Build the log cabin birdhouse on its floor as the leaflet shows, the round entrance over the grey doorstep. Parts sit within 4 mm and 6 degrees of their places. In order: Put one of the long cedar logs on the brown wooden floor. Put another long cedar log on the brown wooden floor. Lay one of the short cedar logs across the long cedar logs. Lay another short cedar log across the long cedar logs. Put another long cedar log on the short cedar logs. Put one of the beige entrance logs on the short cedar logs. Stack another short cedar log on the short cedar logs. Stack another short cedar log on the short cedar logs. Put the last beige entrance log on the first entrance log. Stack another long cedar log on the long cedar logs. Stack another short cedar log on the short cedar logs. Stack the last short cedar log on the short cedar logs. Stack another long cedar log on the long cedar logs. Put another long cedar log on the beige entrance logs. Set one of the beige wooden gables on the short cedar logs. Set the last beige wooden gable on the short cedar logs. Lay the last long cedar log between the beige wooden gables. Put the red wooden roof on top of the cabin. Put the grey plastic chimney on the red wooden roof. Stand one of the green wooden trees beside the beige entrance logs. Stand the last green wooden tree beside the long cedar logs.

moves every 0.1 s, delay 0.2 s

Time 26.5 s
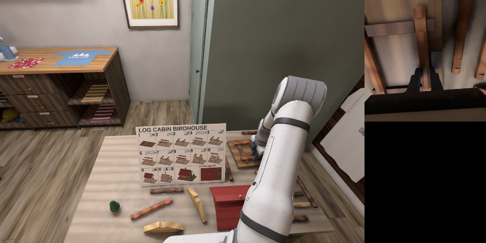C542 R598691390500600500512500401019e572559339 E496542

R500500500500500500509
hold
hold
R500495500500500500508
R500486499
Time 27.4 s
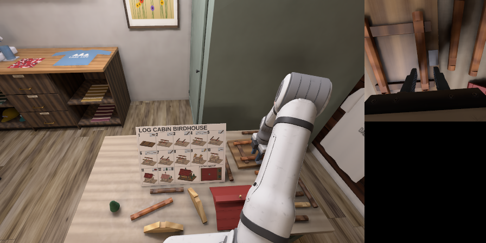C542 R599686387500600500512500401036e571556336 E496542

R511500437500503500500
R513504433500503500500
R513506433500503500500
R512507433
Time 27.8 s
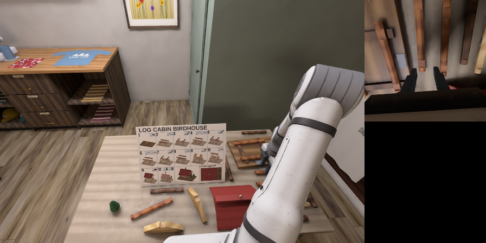C542 R603683364500600500509500400036e574546325 E496542

R511508434499502500500
R510508435499503500500
R509508440
R507507449499502500500
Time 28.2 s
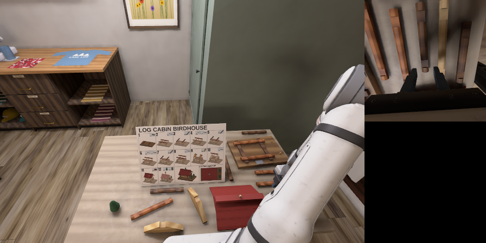C542 R607686336500600500506500400036e581542313 E496542

R506506462
R504506477
R502505488
R501502496500500500500
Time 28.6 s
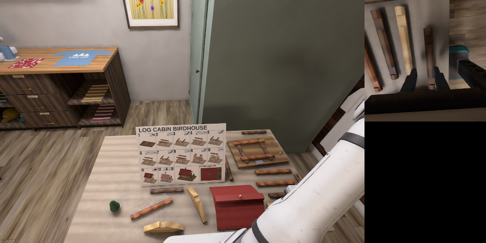C542 R610689317500600500503500400036e588541303 E496542

hold
hold
hold
R500505500
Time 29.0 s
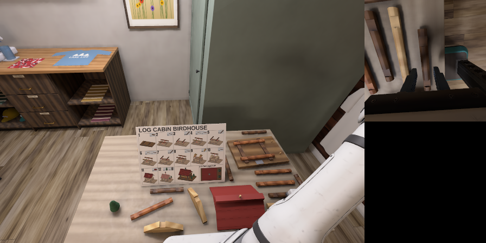C542 R610690315500600500503500400036e590541302 E496542

R500510500500501500500
R500513500
R500514500
R500511500
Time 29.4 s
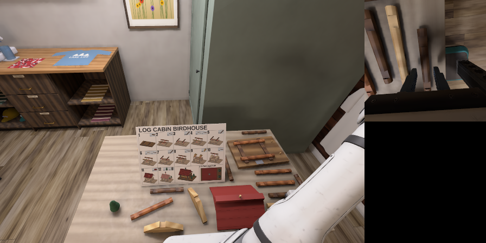C542 R610693315500600500502500400036e591543303 E496542

R500508499500500500474
R500504500
hold
R500500500
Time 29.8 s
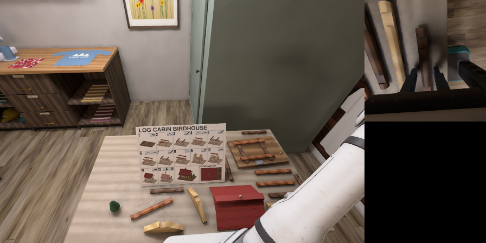C542 R610697315500600500502500400036e595547305 E496542

hold
hold
R500498500
R500492501
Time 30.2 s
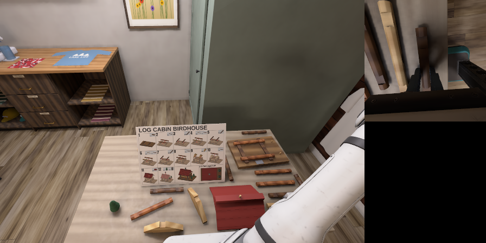C542 R610697315500600500502500400019e595547305 E496542

R501485504500499500500
R502482517500493500500
R503483534500486500500
R504485550500478500500
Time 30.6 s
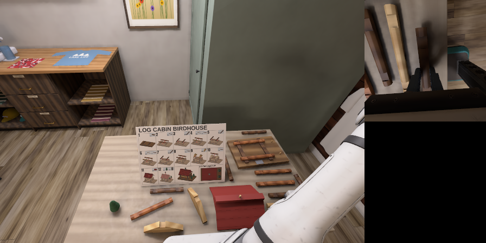C542 R610693317500600500504500400019e593545304 E496542

R504488558500473500500
R503489560500469500500
R500491558500468500500
R496492555501468500500
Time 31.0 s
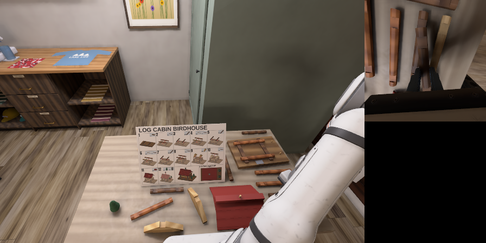C542 R612687337500600500536500407019e585543311 E496542

R491493552501468500500
R486494550500468500500
R482494549500468500500
R477495549500468501500
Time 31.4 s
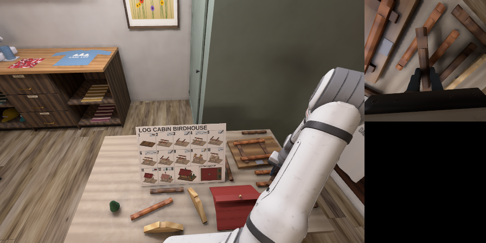C542 R610684360500600500575500434019e580546321 E496542

R472497549501468501500
R466497549501469500500
R463497547501470500500
R466497542500475500500
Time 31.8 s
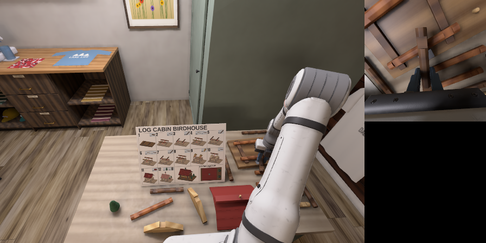C542 R600682381500600500597500475019e572550330 E496542

R473499534500481500500
R482502523500488500500
R489503513501493501500
R495503505501497501500
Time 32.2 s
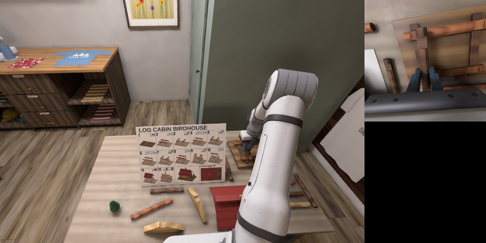C542 R587682397501600500600499508019e564554338 E496542

hold
hold
hold
R500505499
R500511499
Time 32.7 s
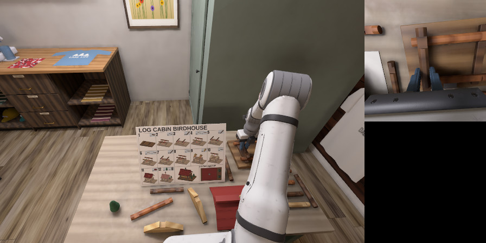C542 R585683400500600500599500512019e563556340 E496542

R499513500
R499511500
R500508500
R500505500
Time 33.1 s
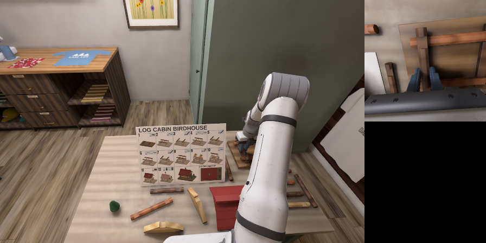C542 R585687399500600500599500512019e563558342 E496542

R500502500
hold
hold
R500500500500500500515
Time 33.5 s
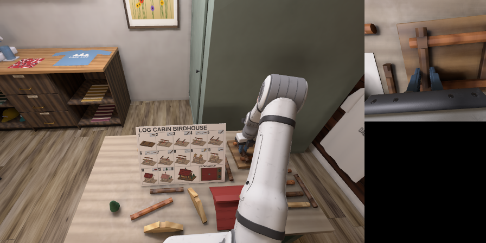C542 R585689399500600500599500512019e563559343 E496542

R500500500500500500509
hold
hold
R500499500500500500508
R500491499
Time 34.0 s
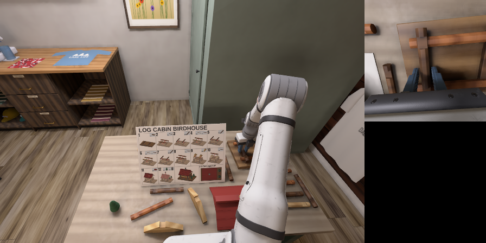C542 R585689399500600500599500512028e563559343 E496542

R503483498
R511480491
R521482482500500500491
R533488472500501500500
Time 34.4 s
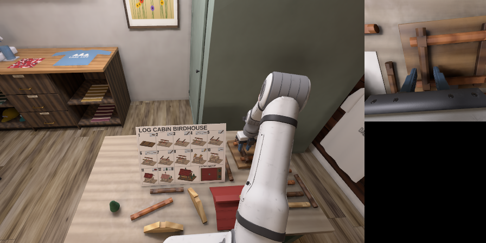C542 R586684399500600500599500512036e563557341 E496542

R542495464
R546501459500502500500
R547506457
R548508457499502499500
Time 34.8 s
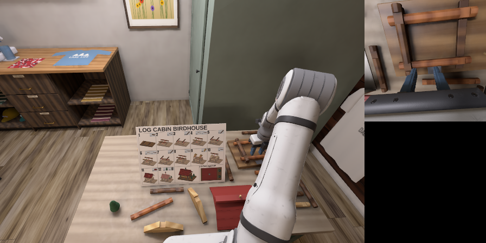C542 R600680386500600500599500511036e570552334 E496542

R549508458499502499500
R549509459500502499500
R548509460500502500500
R546509460
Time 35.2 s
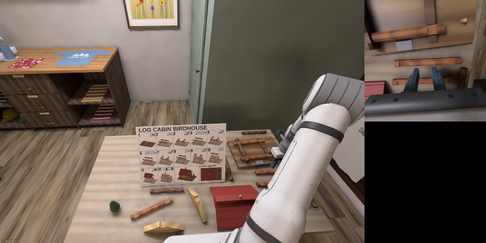C542 R620684368500600500600500508027e582551325 E496542

R545508461500502499500
R539508465
R532508471
R522508481499500500500
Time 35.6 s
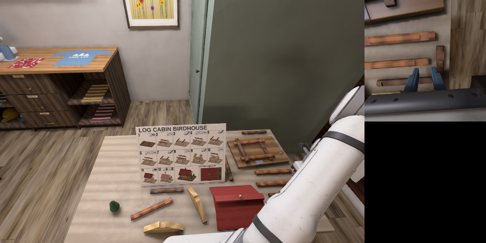C542 R639687352500600501600500506027e594554317 E496542

R513506489
R506504496
R502501499
hold
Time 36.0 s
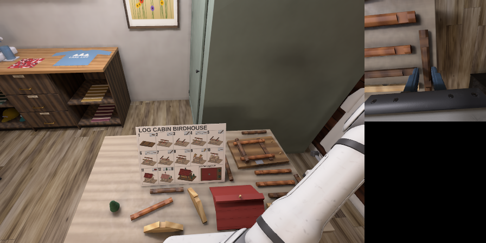C542 R647690344500600500600500505027e601558312 E496542

hold
R500504500
R500509500
R501513500500501500500
R501513500
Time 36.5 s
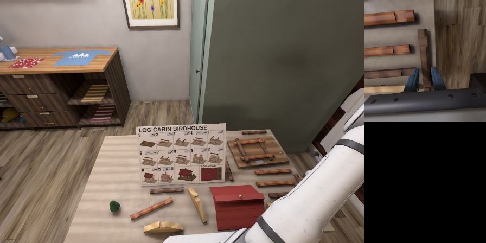C542 R648692344500600500600500505027e601558312 E496542

R501511500
R500508500500500500483
R500504500
hold
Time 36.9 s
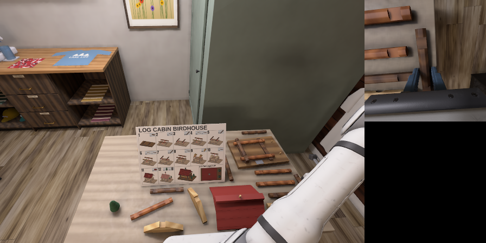C542 R648697344500600500600500505027e603562314 E496542

hold
R500499500
R500493500
R499486502
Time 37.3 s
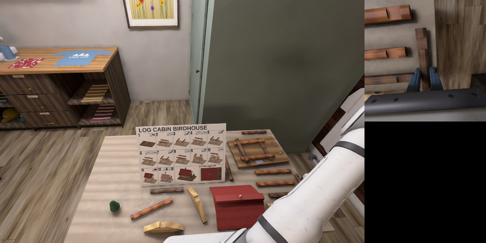C542 R648697344500600500600500505019e604563314 E496542

R494482511
R489483523500499500500
R483486539500498500500
R477488549500498500500
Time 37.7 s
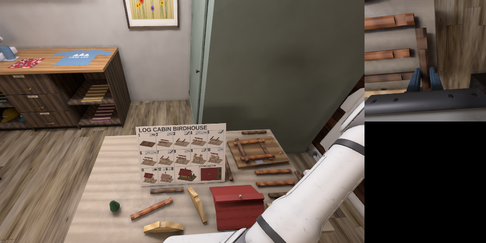C542 R646692347500600500600500505019e601560314 E496542

R474489554500498500500
R473490554501498500500
R474491554501498500500
R474491554500498500500
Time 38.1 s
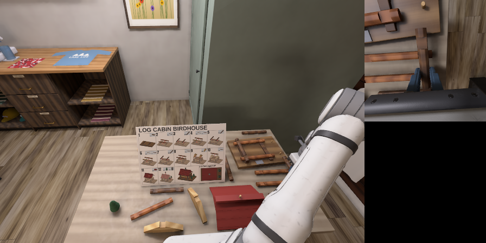C542 R637687368500600499600500508019e594559322 E496542

R474490554500498500500
R474490551501498500500
R477493543501498501500
R482497535
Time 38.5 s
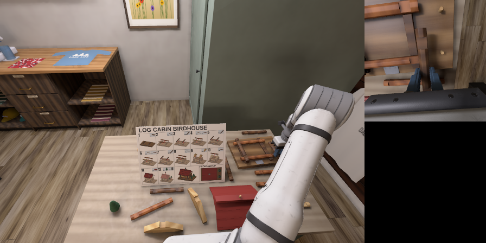C542 R627683390501600499599499511019e585562333 E496542

R489502523
R494505512
R498504504
hold
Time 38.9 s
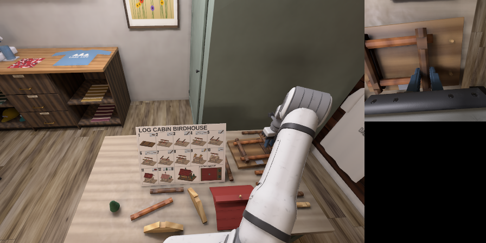C542 R620682403500600500599500512019e581567340 E496542

hold
hold
R500505500
R500511500500499500500
R500513500
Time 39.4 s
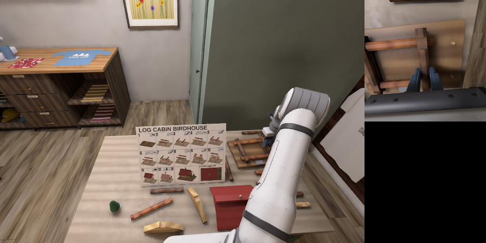C542 R620683404500600500599500512019e581568341 E496542

R499511500
R499508499
R500505500
R500503500
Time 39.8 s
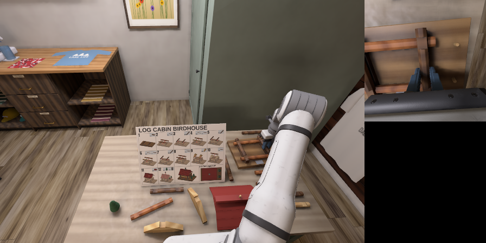C542 R619688404500600500599500513019e581571342 E496542

hold
hold
R500501500500500500514
R500501500500500500509
hold
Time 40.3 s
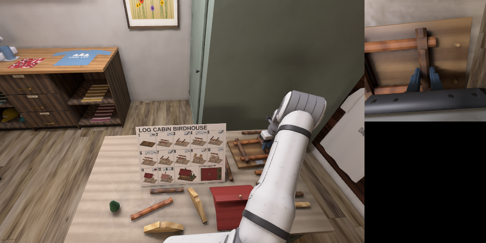C542 R620689404500600500599500513019e581572342 E496542

hold
hold
hold
R500494500500500500508
R499485501500501500500
